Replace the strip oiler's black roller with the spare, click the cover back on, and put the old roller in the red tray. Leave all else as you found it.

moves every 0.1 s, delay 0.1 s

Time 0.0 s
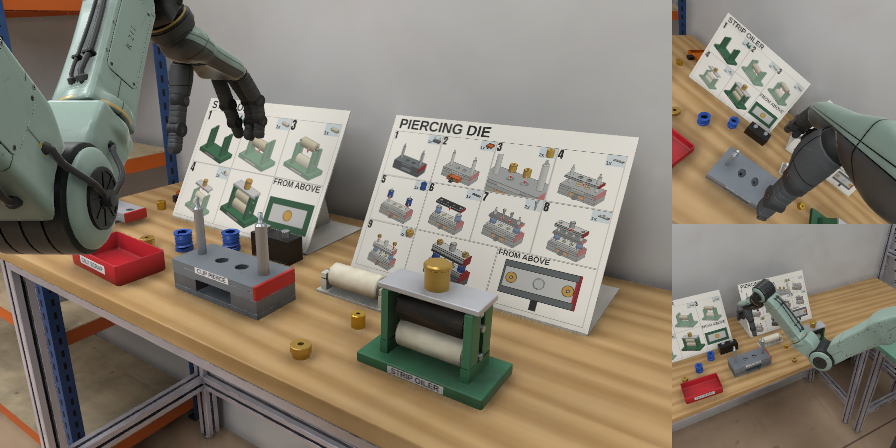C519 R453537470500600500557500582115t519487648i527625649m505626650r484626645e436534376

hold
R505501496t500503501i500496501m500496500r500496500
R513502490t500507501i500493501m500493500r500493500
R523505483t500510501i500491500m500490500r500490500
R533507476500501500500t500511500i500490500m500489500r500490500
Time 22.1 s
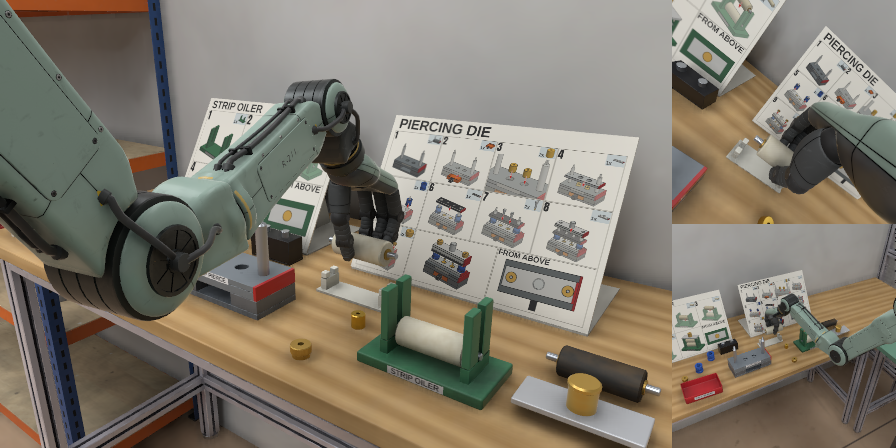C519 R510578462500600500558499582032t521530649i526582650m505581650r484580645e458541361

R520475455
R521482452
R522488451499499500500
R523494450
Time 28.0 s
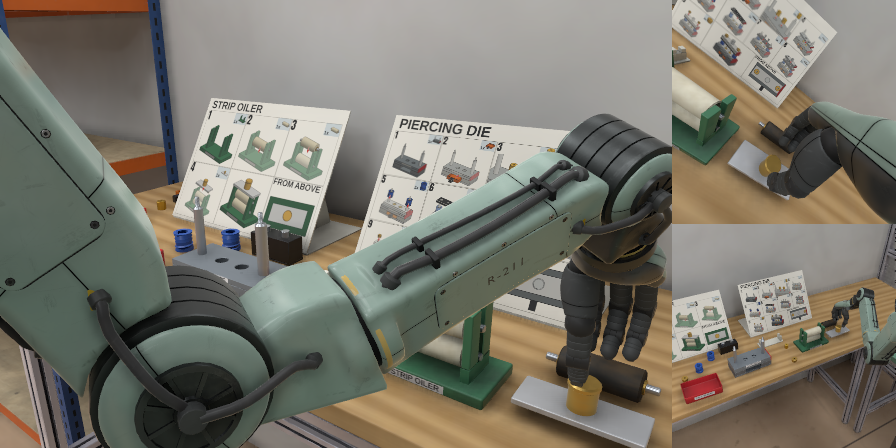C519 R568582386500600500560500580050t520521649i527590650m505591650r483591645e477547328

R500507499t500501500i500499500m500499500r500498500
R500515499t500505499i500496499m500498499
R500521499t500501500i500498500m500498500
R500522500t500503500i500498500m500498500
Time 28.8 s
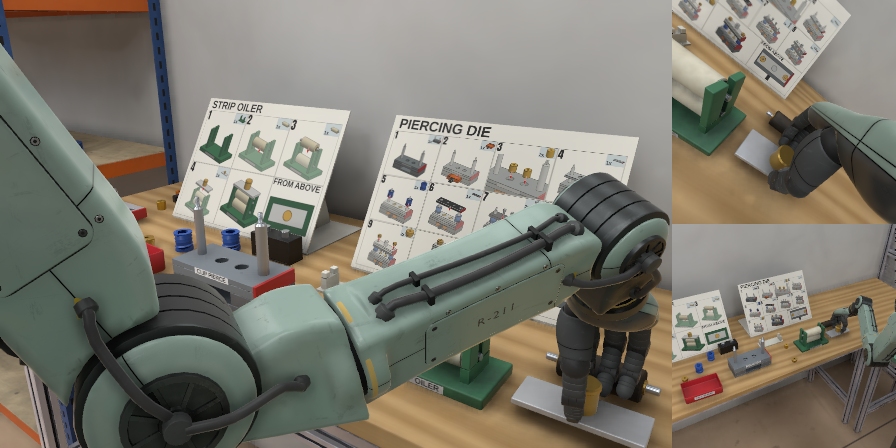C519 R568594386500600500560500580045t520524648i527588650m505588650r483589645e475548327

hold
Rt500501500i500499500m500498500r500498500
Rt500504500i500495500m500495500r500495500
Rt500508500i500492500m500492500r500492500
Rt500510500i500490500m500490500r500490500
Rt500510500i500489500m500489500r500489500
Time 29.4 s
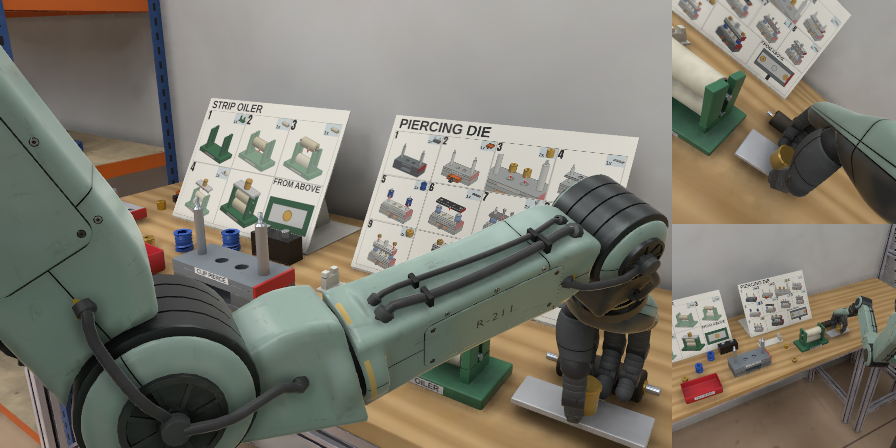C519 R568594386500600500560500580037t520527648i527584650m505583650r483584645e475548327

Rt500509500i500490500m500495500r500495500
Rt500497500i500501500r500495500
Rt501515496i500491497m500496498r500497500
Rt503532488i500482493m501491496
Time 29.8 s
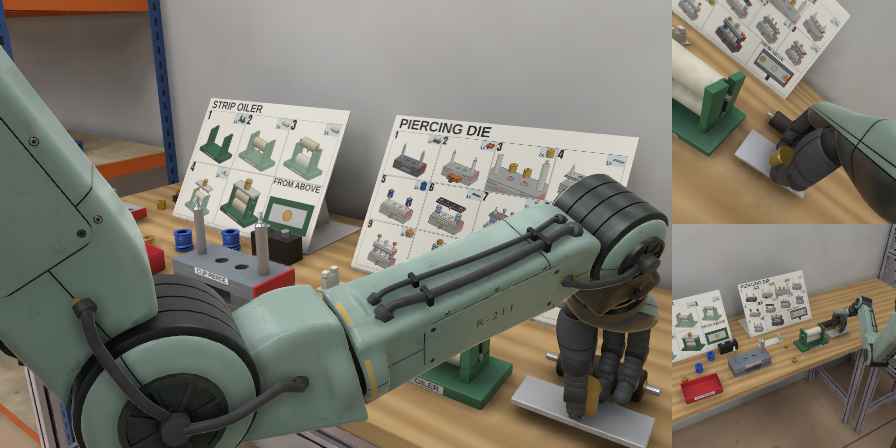C519 R569594386500600500560500580026t520532649i527578651m505576650r483575645e475548327

Rt505544481i499474490m501488495
Rt505541482
Rt504541482i499472489m501486494r500498500
hold
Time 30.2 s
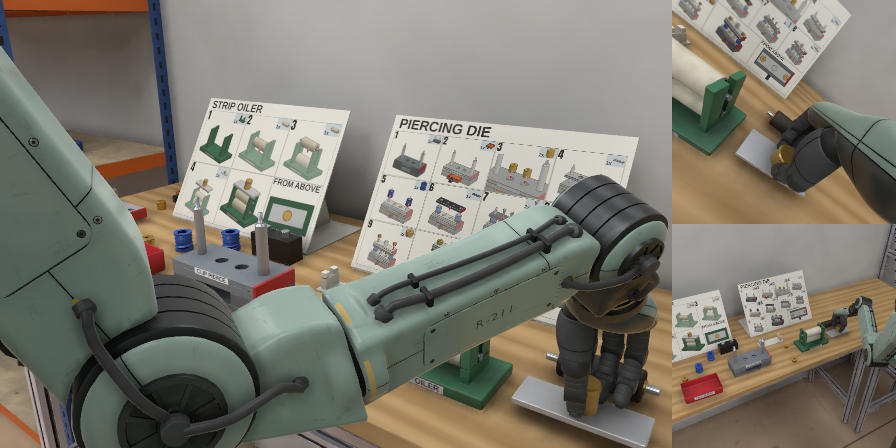C519 R568594386500600500560500580022t520536648i527578650m505575650r483572645e475548327

hold
hold
R500491500
R499480500
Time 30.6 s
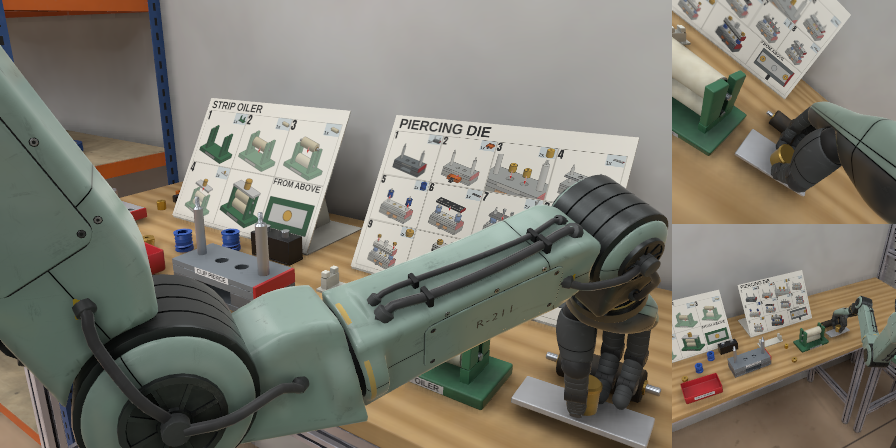C519 R568594386500600500560500580021t520536648i529577650m505576650r483570645e475548327

R498467502
R494458505
R489454509
R483455514
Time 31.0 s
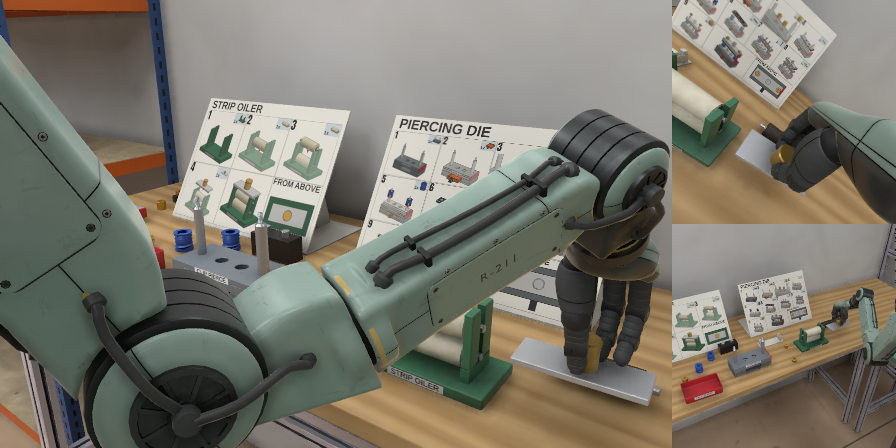C519 R567579387501600501560499580021t520536648i529577650m505576650r483570645e476547328

R476460520
R470466523
R465474527t506540482
R462482529500501501500
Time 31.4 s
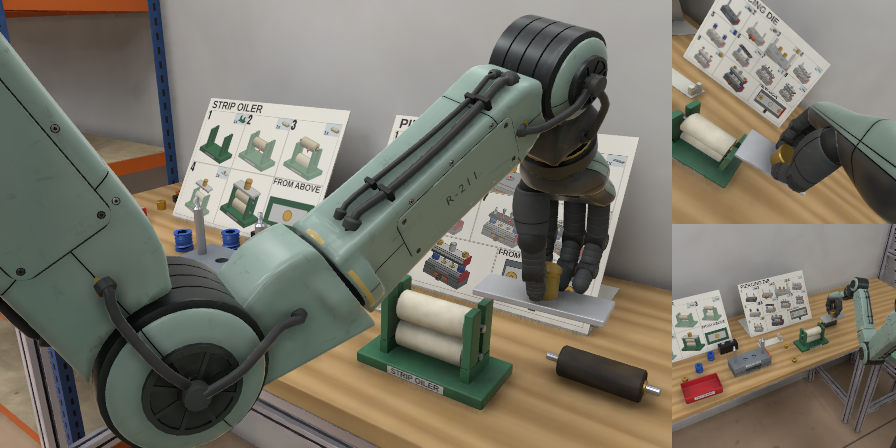C519 R555563396501600500560499580021t520536648i529577650m505576650r483570645e475547332

R461490530
R462497530
R467504526
R473509521
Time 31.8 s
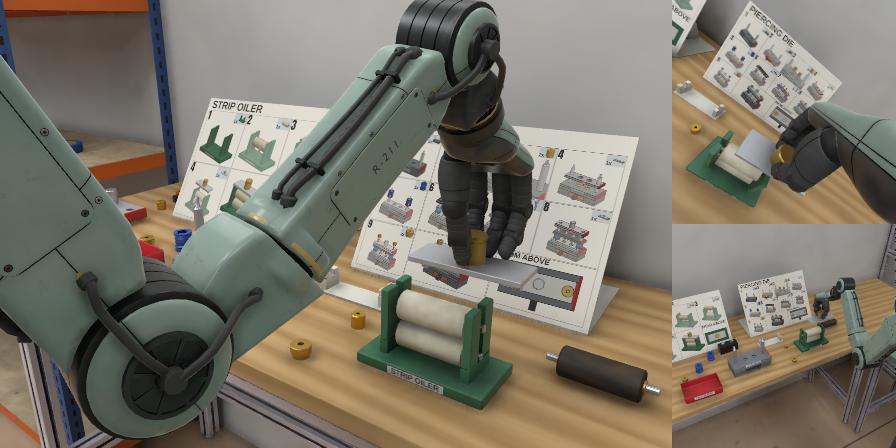C519 R538560409500600500561500579021t520536648i529578650m505576650r483570645e468549337

R483509513500500500500
R491507506
R496505502
R498503501
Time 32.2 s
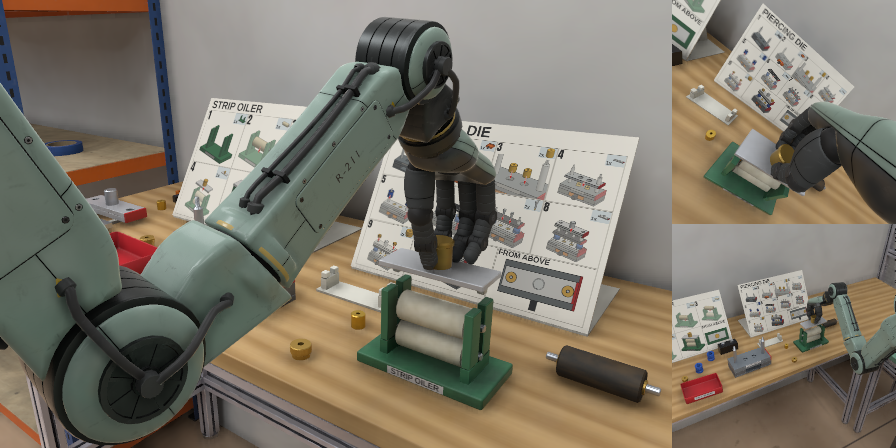C519 R532564414500600500561500579021t520536648i529578650m505576650r483570645e463550337

hold
hold
hold
R501504500501501499500
R501509499502502498500
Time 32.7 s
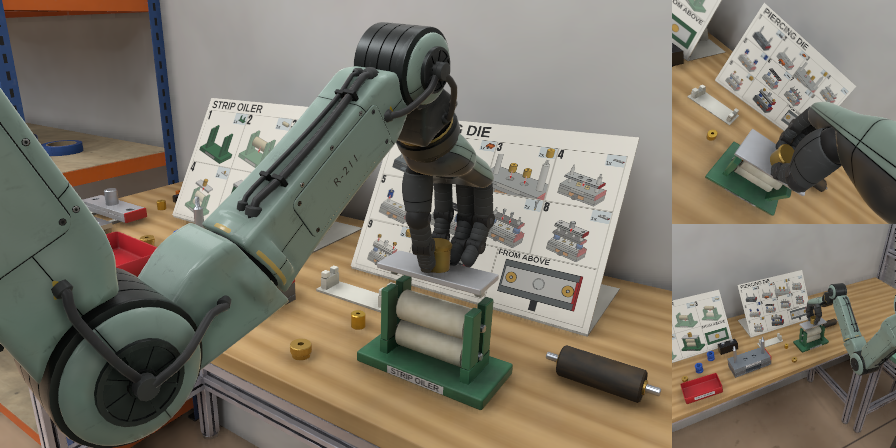C519 R531564415500600500561500579021t520536648i529578650m505576650r483570645e462550337

R500509499501501499500
R499508499
R500509500
R500509500
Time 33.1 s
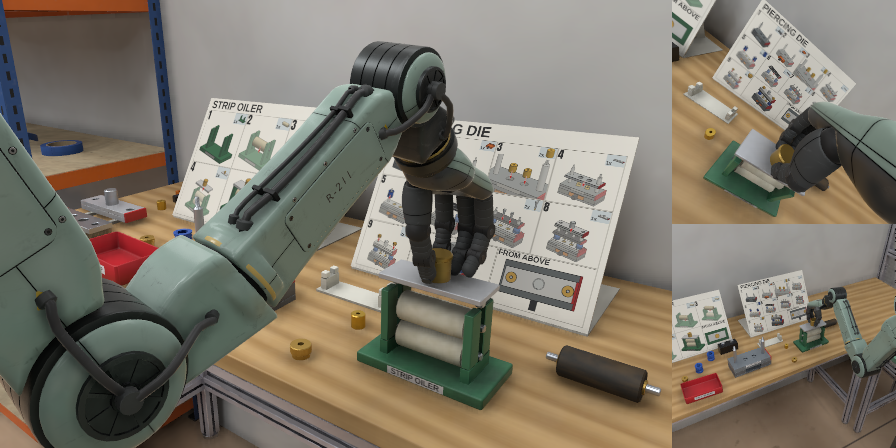C519 R532568414502600502562498578021t520536648i529578650m505576650r483570645e460552335

R500505500
hold
Rt506540483m501485493
R500501500
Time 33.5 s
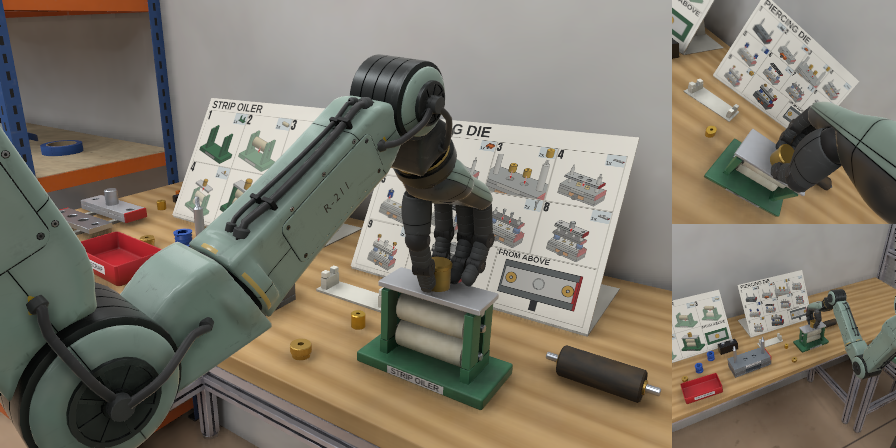C519 R532571414502600502562498578021t521536648i529578650m506576650r483570645e459552334

R500502500
R500506500
R500510500
R500514500
R500517500
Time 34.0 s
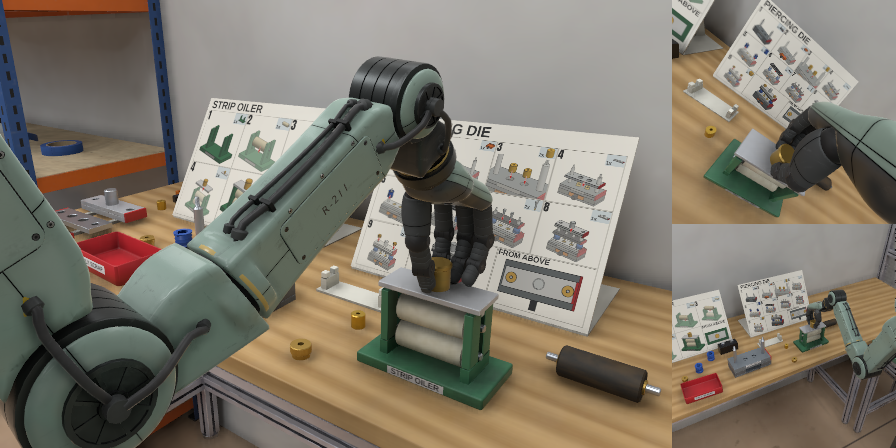C519 R532571414502600502562497578021t521536648i529577650m506575650r483570645e459552334

Rt504541482i497474490m500486495
R500515500
R500508500
R501501500
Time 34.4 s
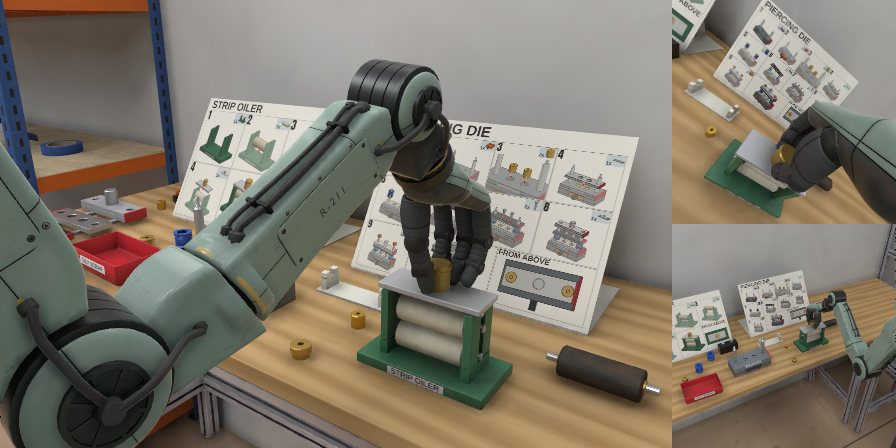C519 R532571415502600503562496579021t520536648i527578650m505576650r483570645e459552334

R501500499
hold
hold
Rt503531488i500479493m501489496
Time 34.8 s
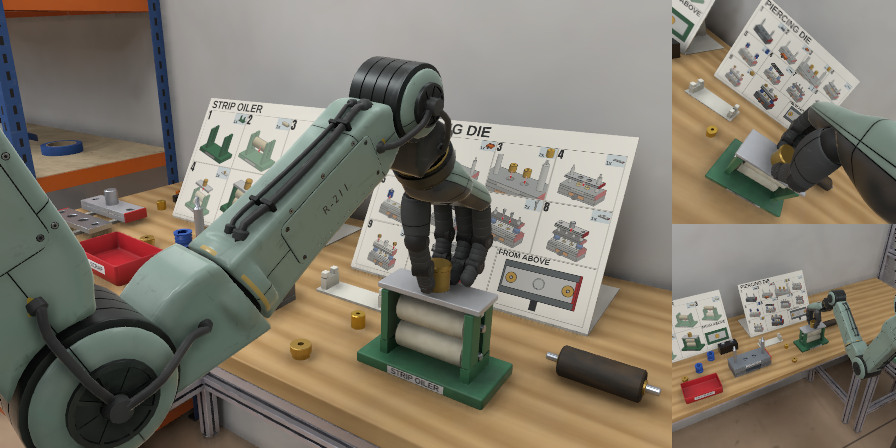C519 R532571415502600502562497579022t520536648i527578650m505576650r483570645e459552334

Rt501511497i500493498m500496499
R501500499t500499500i499500500m500501500
Ri499501500r500501500
Rr500502500
Rt500500499i500500499m500501500
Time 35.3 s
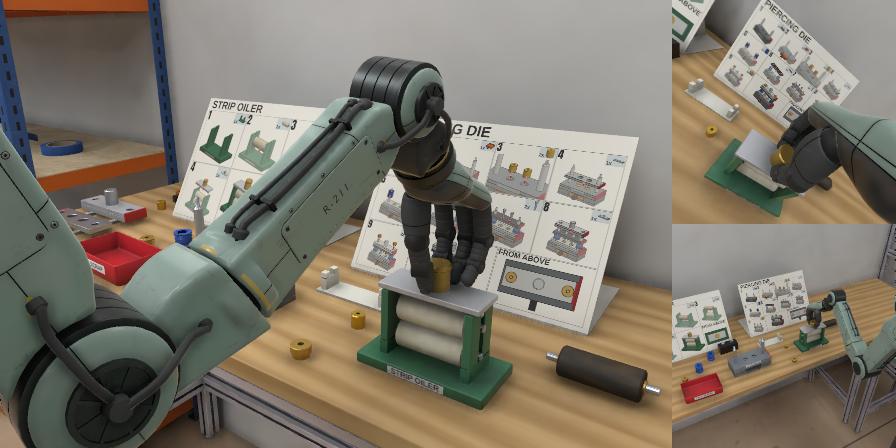C519 R532571414502600502562498579026t520533648i527580651m505577650r483571645e459552334

Rt499498500i500502500m500503500r500504500
R500499500t499494500i500506500m500508500r500509500
R500494500t499490501i500510500m500510500r500515500
R500486500t500490500i500510499m500510499r500516500
R503476500i500505500
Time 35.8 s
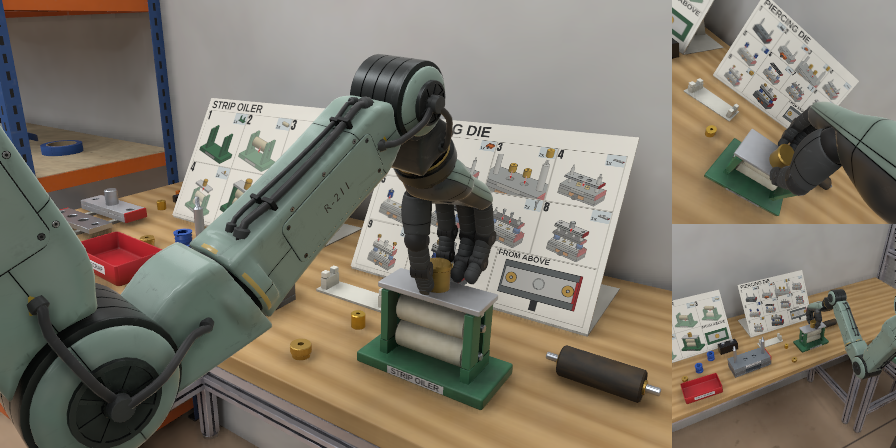C519 R532570414502600502562498578038t519528648i527586650m505584650r483580645e459552334

R510472499t500497500i501500500
R526482495
R542497491499499501500i500499500
R550508490499498501500
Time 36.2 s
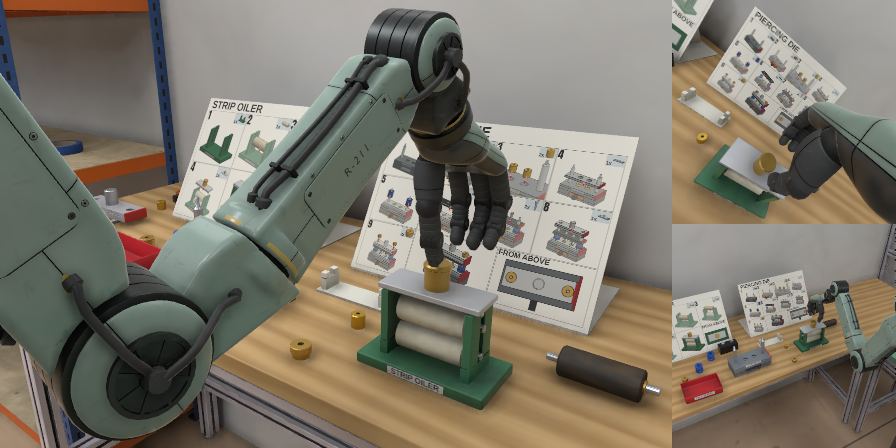C519 R537560413502600502562497578050t519521648i527591650m505590649r483591645e466549338

R550515490
R546520490500499500500
R544522491
R543525491500499499500
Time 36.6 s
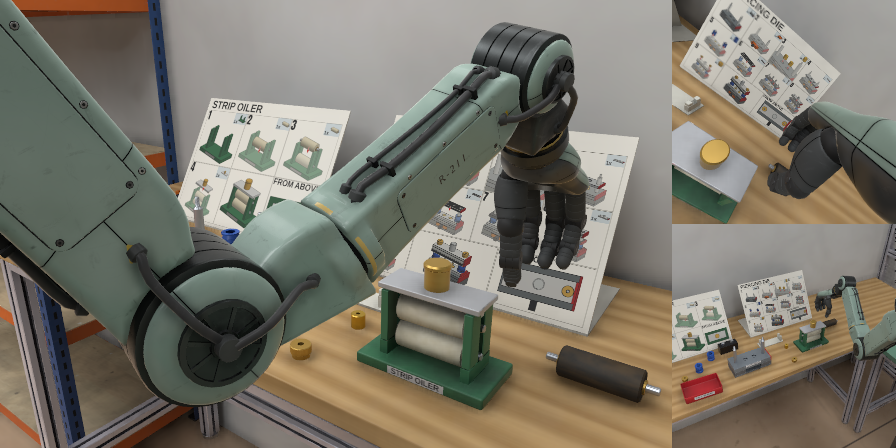C519 R559566409500600500560500580050t519521648i527591650m505591649r483591645e478543339

R540528492500499499500
R533529493500499499500
R525526495500499499500
R514520497
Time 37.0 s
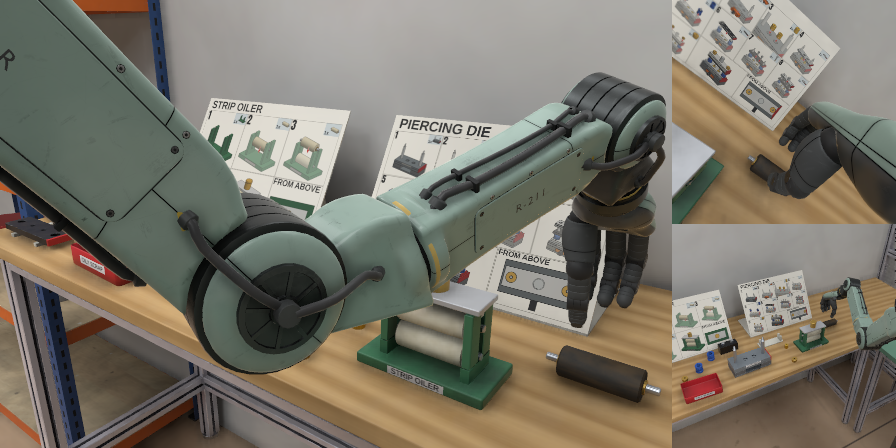C519 R577578405499600500558501581050t519521648i527591650m505591649r483591645e488537339

R505514498
R501508500
R500504501
R500502500
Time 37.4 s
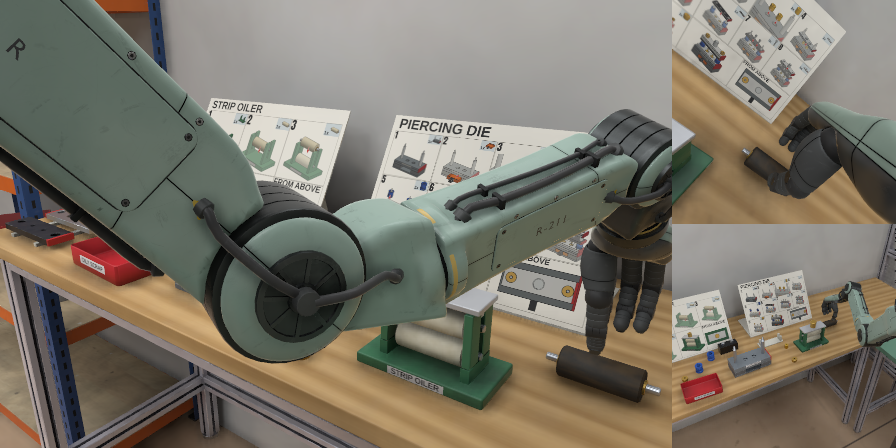C519 R581585404500600500558500581050t519521648i527591650m505591649r483591645e491536339

R500501500
hold
hold
R499507500
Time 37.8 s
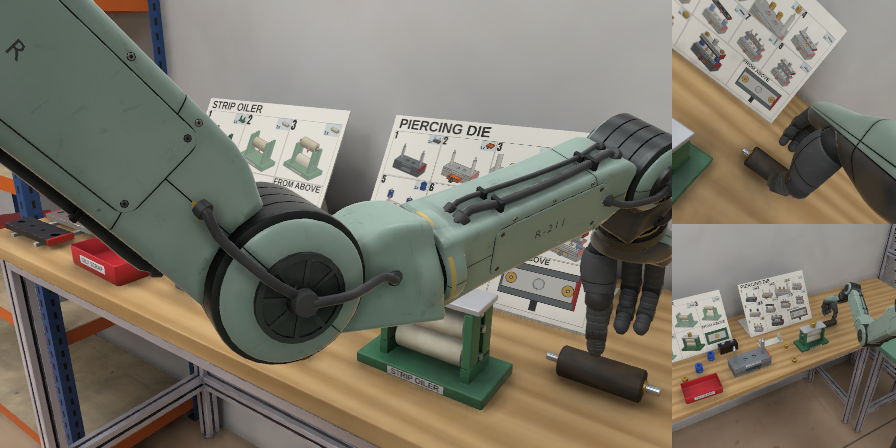C519 R581585404500600500558500581050t519521648i527591650m505591649r483591645e491536339

R499515499500499500500
R500520499
R500522500
R500519500
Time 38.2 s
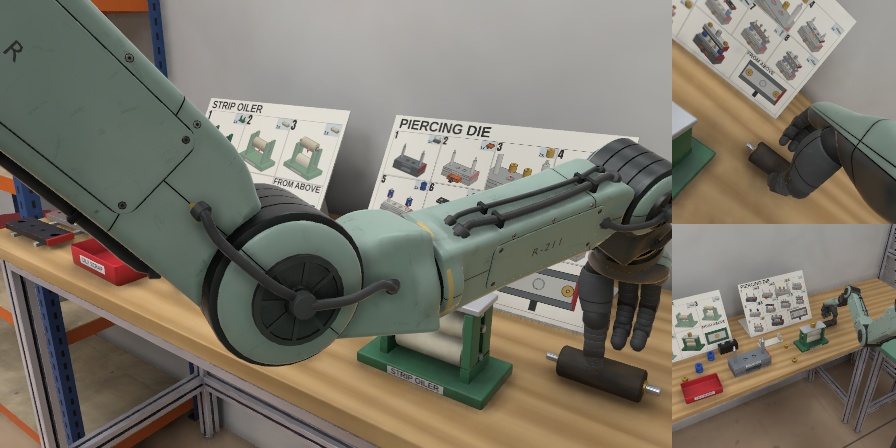C519 R581592404500600500557500582050t519521648i527591650m505591649r483591645e490536338

R499513500
R500506500
hold
hold
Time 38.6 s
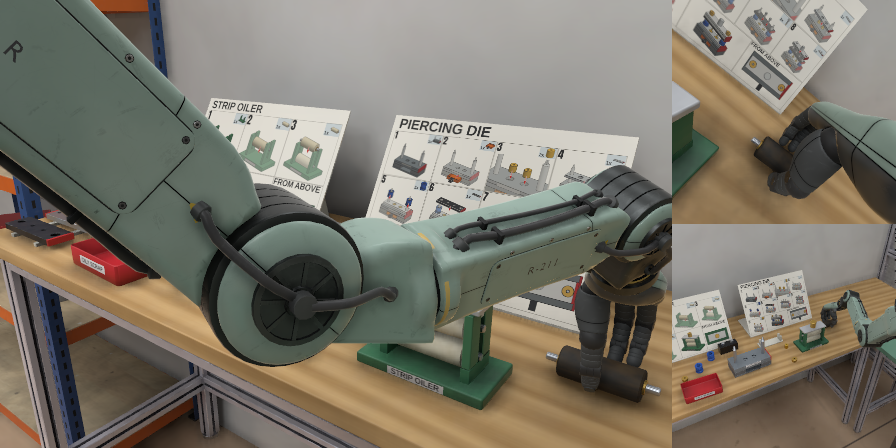C519 R581597404500600500557500582050t519521648i527591650m505591649r483591645e490536338

hold
Rt500501500i500498500m501499500r500498500
Rt500505500i500494500m501495500r500495500
Rt500508500i500491500m500492500r500491500
Rt500511500i500490500m500490500r500490500
Rt500510500i500494500m500489500r500490500
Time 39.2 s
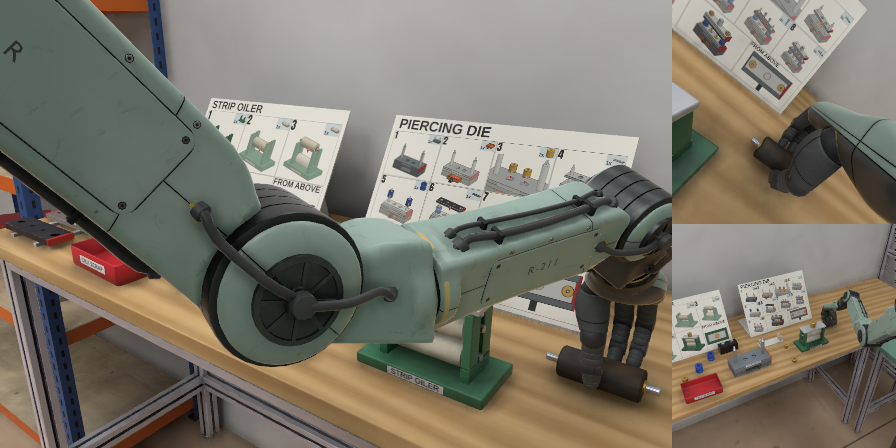C519 R581597404500600500557500582038t519527648i527584650m505584649r483584645e490536338

Rt501505499i500495499m500500499r500496500
Rt502522494i500486496m500497498
Rt504538486i500478492m500493496r501497499
Rt505542483i499475491m500490496r501494498
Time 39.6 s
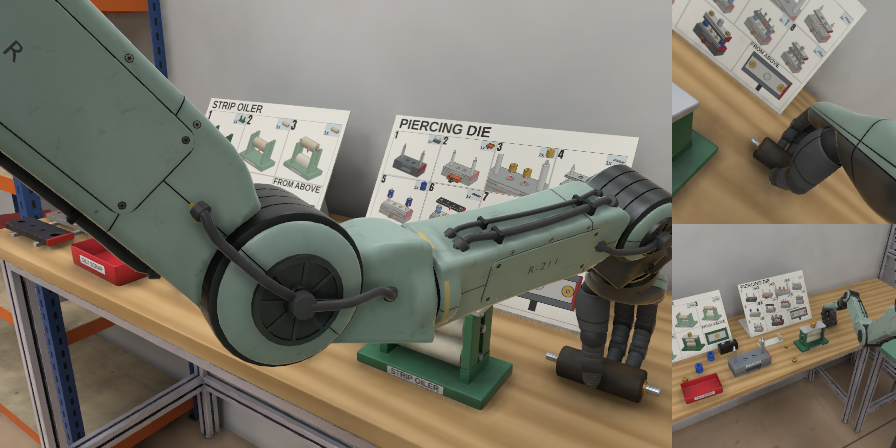C519 R581597404500600500557500582033t520529649i527582650m505582649r483579646e490536338

Rt505543483i499472491m501487496r501493498
hold
Rt504542483i500472490
Ri500472490
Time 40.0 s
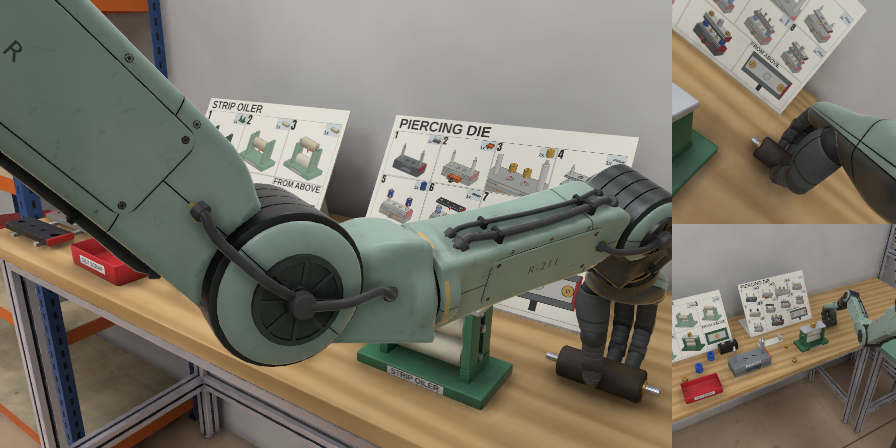C519 R581597404500600500557500582031t520530649i527582650m505580649r484578645e490536338

R499499500
R499491500
R498480501500502500500
R493466504500503500500t503542483i499474491m500489496
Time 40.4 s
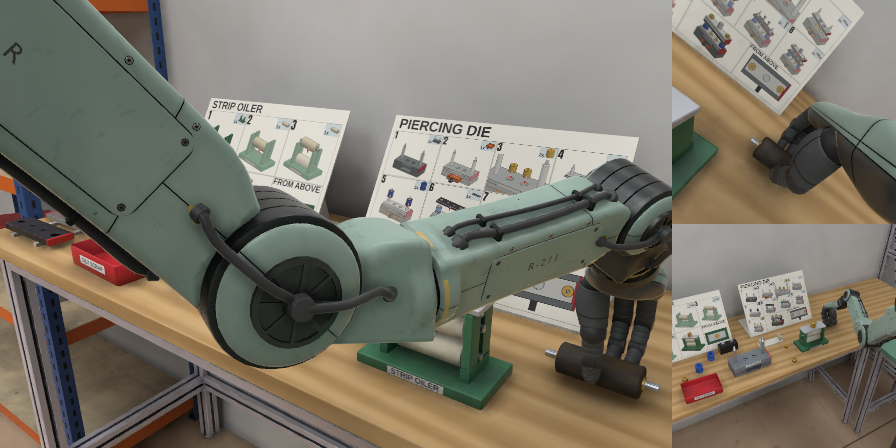C519 R580594404500600500558500582031t520530649i528581650m506580649r484578645e490537338

R485458507500504500500
R477456511500505500500
R470460516500505500500t503541484m500490497
R464465518499505501500
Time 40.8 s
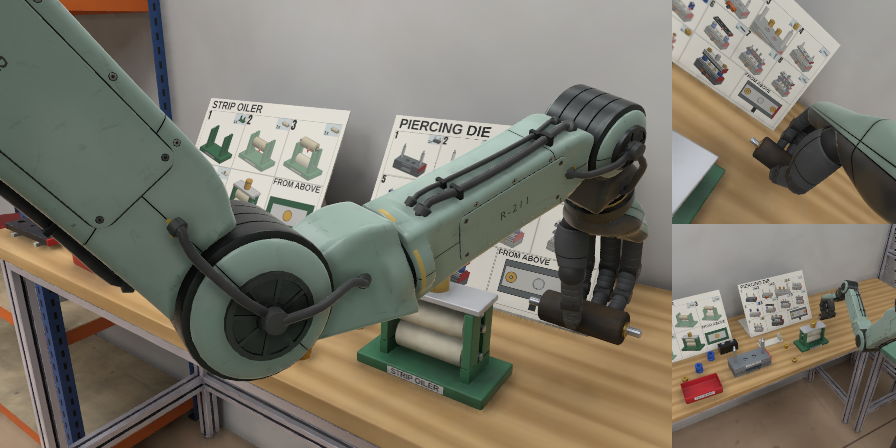C519 R573577408501600501563499577031t520530649i528581650m505580649r484578645e485539339

R460469520499506501500
R458474521500506501500
R456477522500505500500
R455480523499505500500
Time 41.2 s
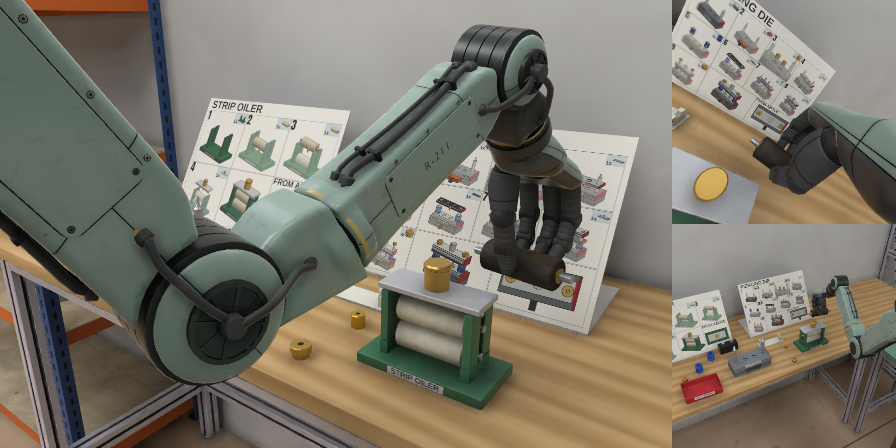C519 R555564417501600501570499571031t520530649i528581650m505580649r484578645e477543343

R454482524499505501500t503540485i498475492r500495499
R453484524500505501500
R453486523500505501500
R453487523500505501500t503539485r500495498
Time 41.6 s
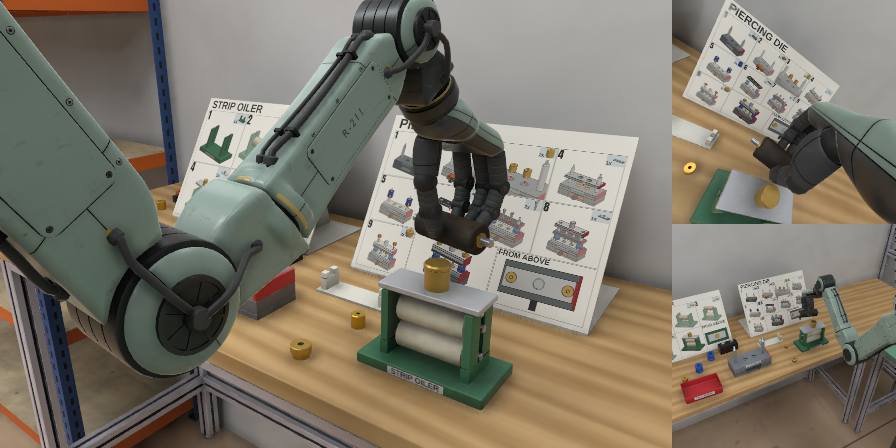C519 R534556427501600500576499565031t520530649i526582650m505580649r484577645e468545348

R452488524500505501500
R452490524499505500500
R452491524499505500500r501496499
R453491524500505501500
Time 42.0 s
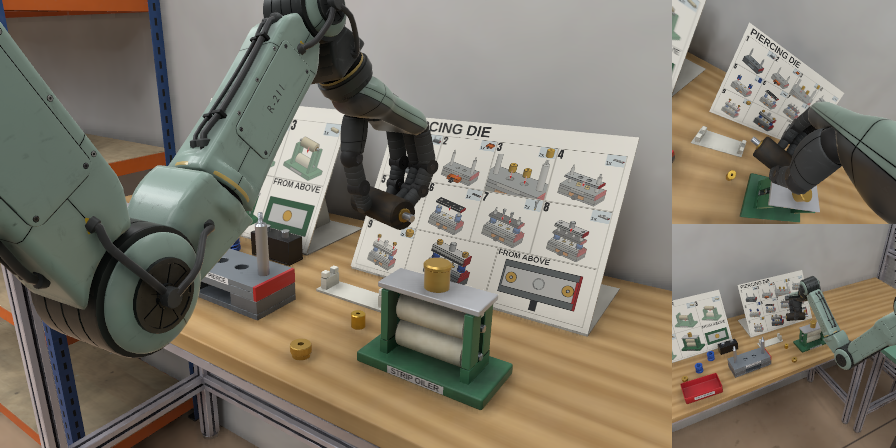C519 R513552437501600500581500559031t520530649i526581650m505580649r483577645e459545354

R453492524500505501500
R452494523500505500500t502538486
R452495523500505500500
R452495524500505501500
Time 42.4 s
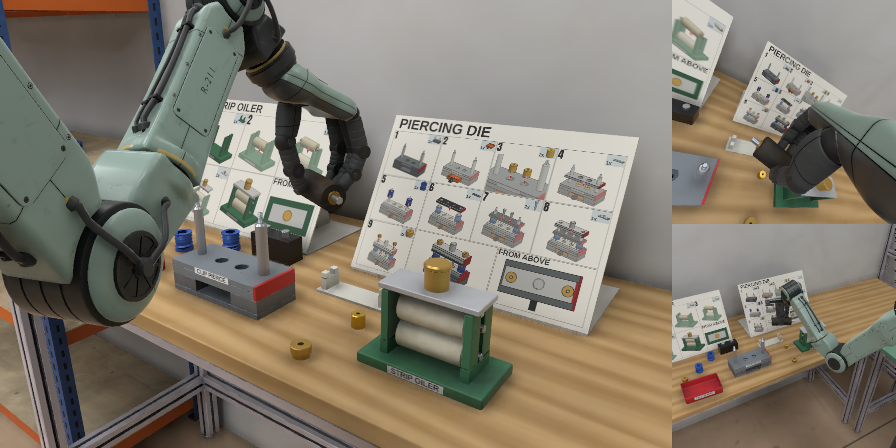C519 R491549448501600500586499552031t520530649i526581650m505580649r484577645e450543361

R452496524500505501500
R452497523500505500500
R452497523500505500500
R452497524500505501500
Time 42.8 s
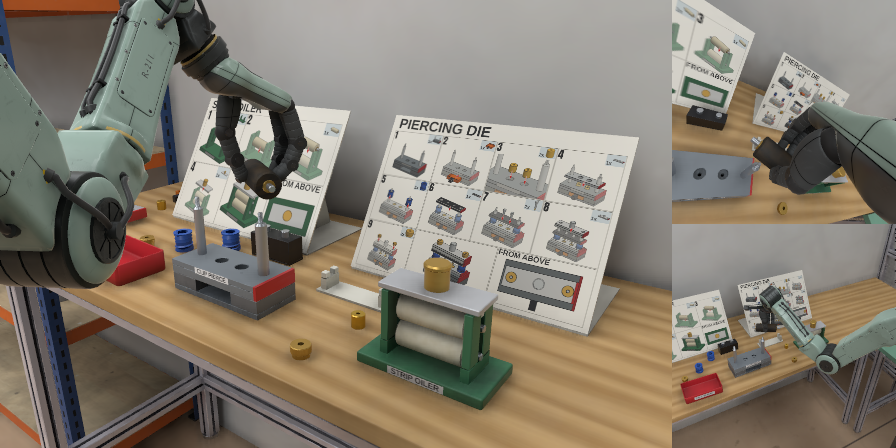C519 R470547458500600500590500544031t520530649i526581650m505580649r484577645e440539369

R452499524500505501500
R453500523500505500500
R452500523500505500500
R452501523500505501500
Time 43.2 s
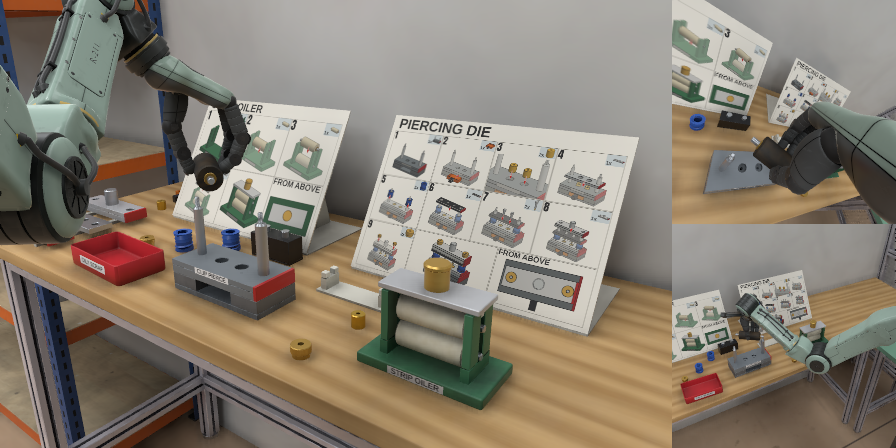C519 R448547469500600500593500537031t520530649i526581650m505580649r484577645e429533378

R454502523500505501500
R460504520501504500500
R466505516501503500500t501538486i500476492m501491497
R476505511
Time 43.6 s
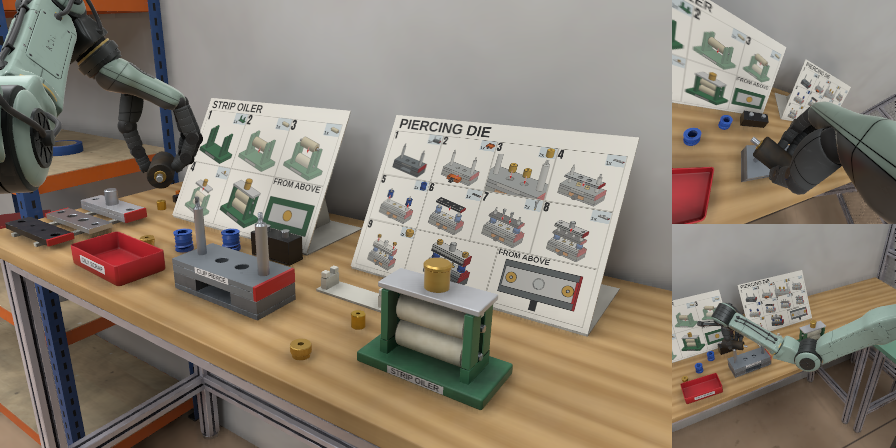C519 R429549479500600500595500530031t520530649i526581650m505580649r484577645e419523386

R486504507500501501500
R494503503
hold
R500500499501500500500
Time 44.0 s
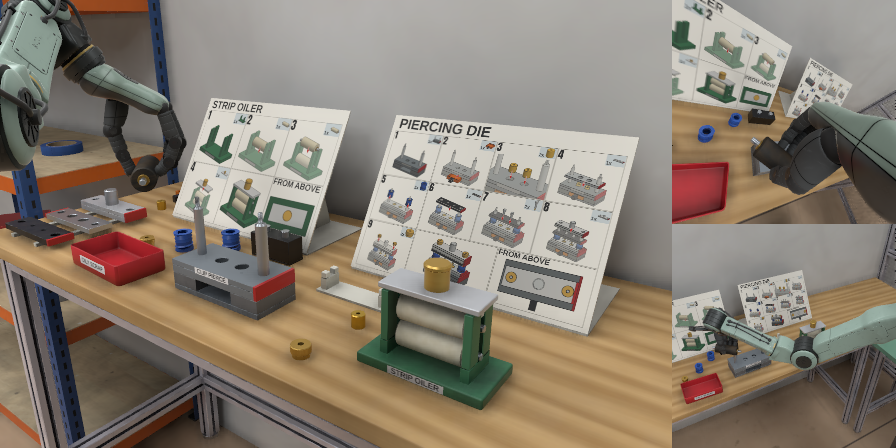C519 R423551482500600499596500528032t520530649i526581650m505580649r484577645e415518389

hold
B501500501
B507500509
B519500523
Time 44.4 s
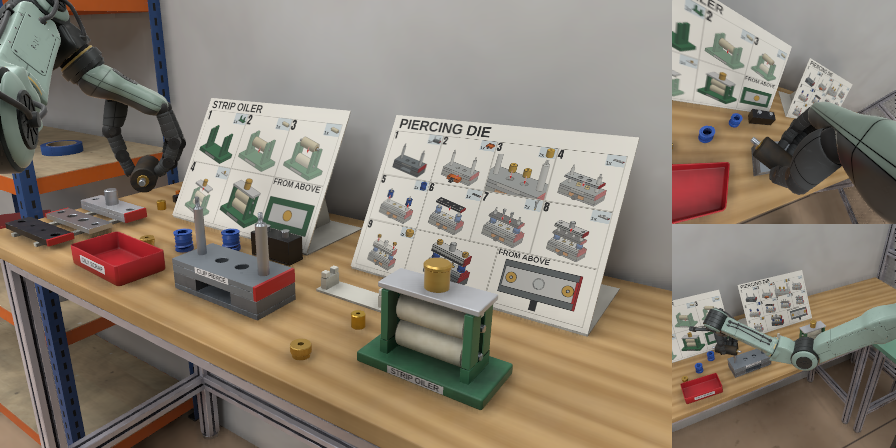C519 R423551482500600500596500528032t520530649i526581650m505580649r484577645e415519389

R500500502 B531501537
B539502546
B541502547
B537501541
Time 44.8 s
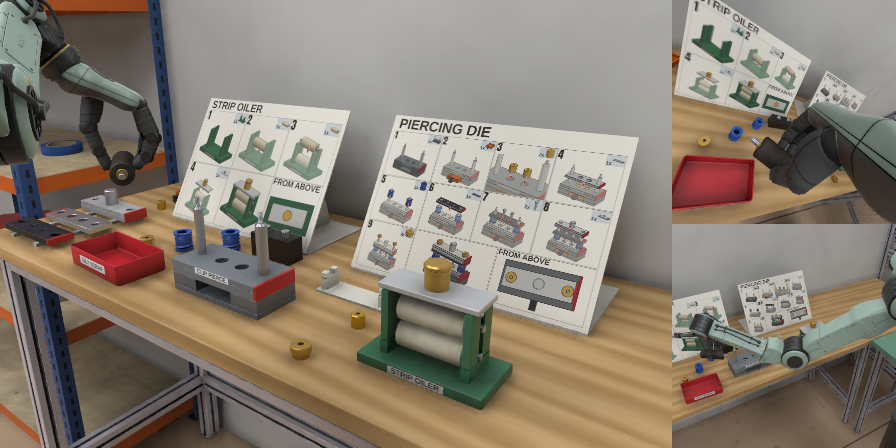C519 R408551493500600500592500540032t520530649i526581650m505580649r484577645e411519398

R499498498 B528501532
B515500520
R500497497
hold
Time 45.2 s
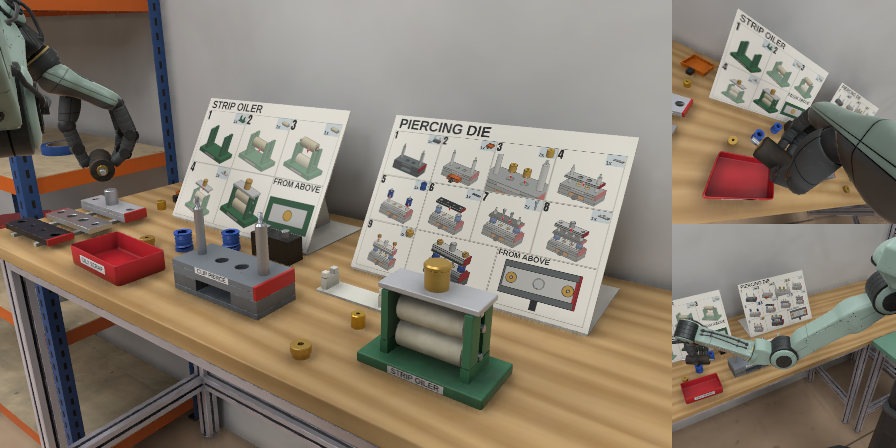C519 R397551500500600500588500547032t520530649i526581650m505580649r484577645e407519407

R501498498
hold
hold
Rt500538485i500475492
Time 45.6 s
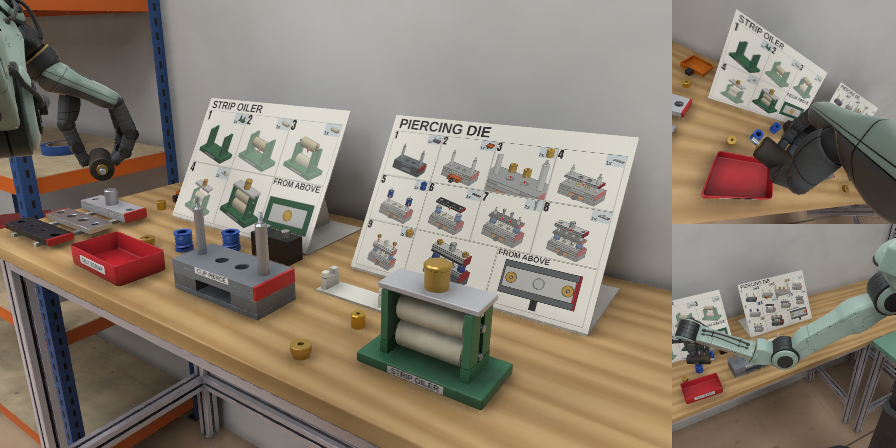C519 R397551499500600500588500547032t520530649i526581650m505580649r484577645e408519407

R500499499
hold
hold
hold
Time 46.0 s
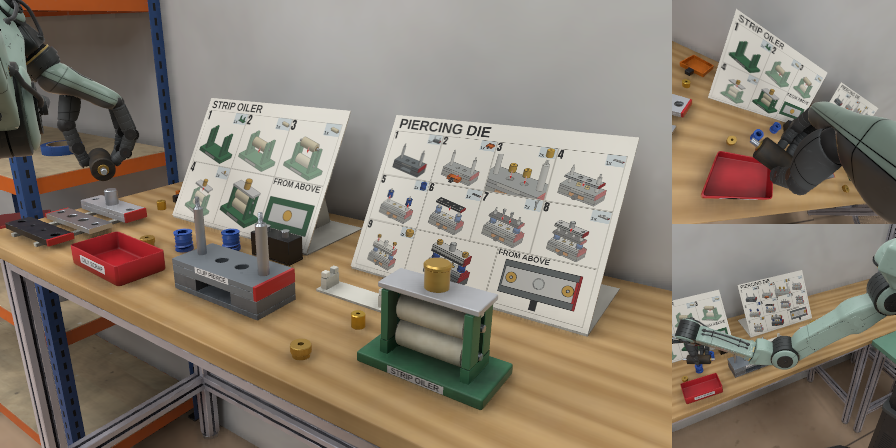C519 R397551499500600500588500547032t519530648i527581650m505580649r484578646e408519407

R500509501
R499520502t502538486i500477492
R498532503
R498541504
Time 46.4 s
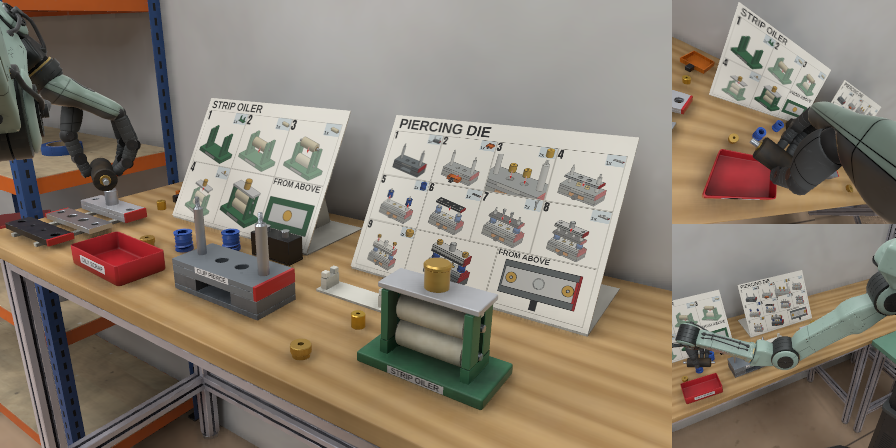C519 R397557500500600500588500547032t519530649i528581650m505580649r484578646e408520406

R498548504500501500500
R499550503
R499548502
R500544501
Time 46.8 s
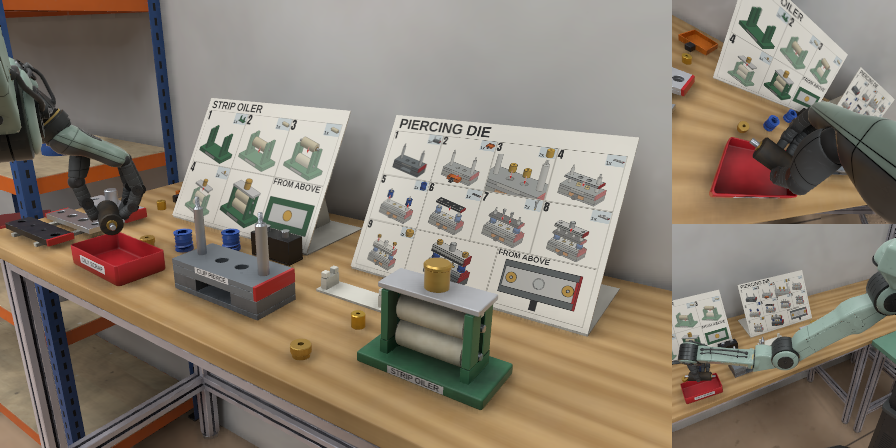C519 R396579502500600499589500546032t519530649i528581650m506580649r484578646e408520406

R500536500
R500527500
R499517500t503539485
R500509500
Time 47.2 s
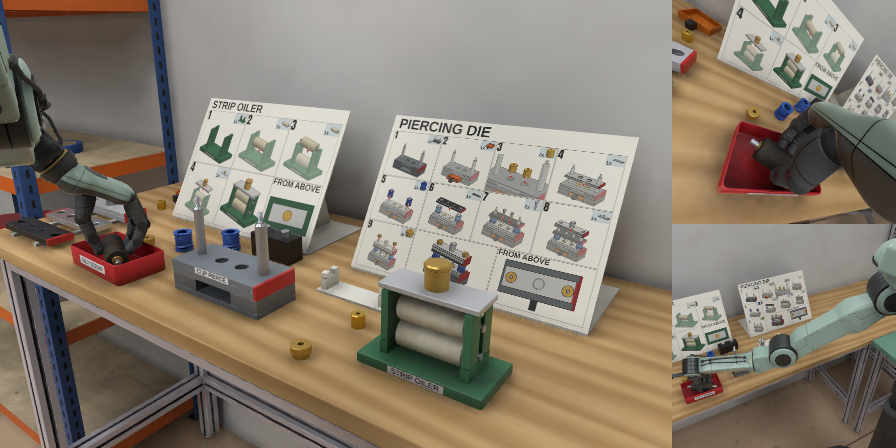C519 R396594502500600499589500546032t519530649i528581650m506580649r484578646e407517408

R500504500
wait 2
Rt502530491i499482495m500493498r500496499
Rt501510498i500494499m500498500r500499500
R500499500t500499500i500501500m500501500r500501500
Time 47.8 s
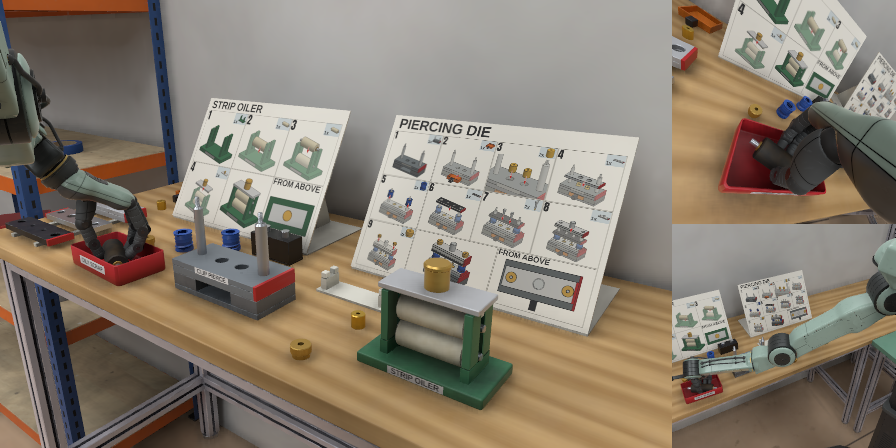C519 R396596502500600500589500546032t519529649i528581650m505581650r484578646e407516409

hold
R500495500i500501500m500501500r500501500
R500488500t500500499m500501500r500501500
R500479500t500498500i500503500m500503500r500503500
